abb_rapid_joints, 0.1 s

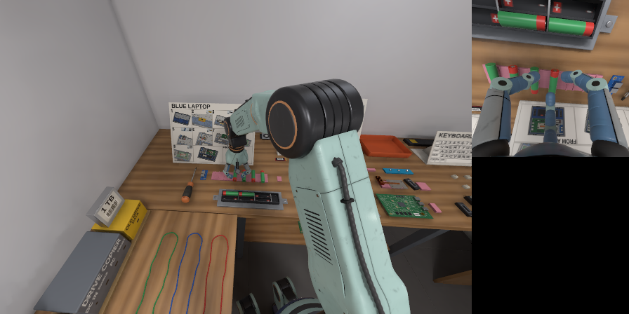R joints -1 27 93 -1 50 -40, 511 4 61, 1 -1 -100, 75 66 0, 40, tips 0 -28 146, 24 14 147, -24 14 147. Torso joints 205. Base. Camera 53 181 637, 67 -25 -70, -35 -94 0
MoveAbsJ [-0.7,26.9,92.5,-0.9,49.9,-40.2], vmax, fine, tool0;
g_MoveTo 39.9;
Set_thumb [0.0,-27.9,146.5];
Set_index [23.9,14.3,146.7];
Set_middle [-24.1,14.4,147.1];
Set_torso [205.0];
Set_base [0.0,0.0,0.0];

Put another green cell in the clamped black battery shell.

MoveAbsJ [-0.7,30.1,87.9,-0.1,51.1,-57.5], vmax, fine, tool0;
g_MoveTo 39.7;
Set_thumb [0.0,-27.3,146.5];
Set_index [24.2,14.3,146.8];
Set_middle [-24.0,14.4,147.1];
